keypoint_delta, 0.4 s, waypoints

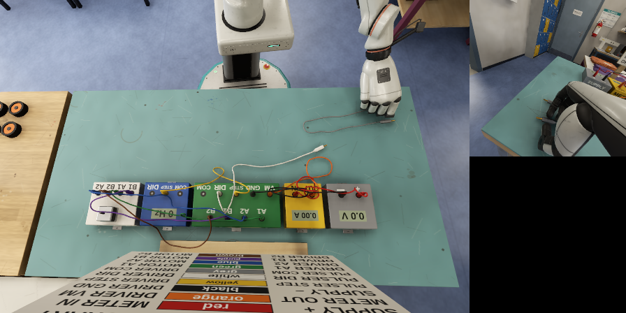R 477 772 441, 29 96 0, 6 -1 -100, 5, tips 24 47 154, 25 86 156, 9 62 106, -14 57 94, -30 55 84. Base. Camera 774, -4 95 32, 100 5 0

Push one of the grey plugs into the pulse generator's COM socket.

R500502494498499502500499511t500500500i500499500m500500500r500500500l500500500 B500500500
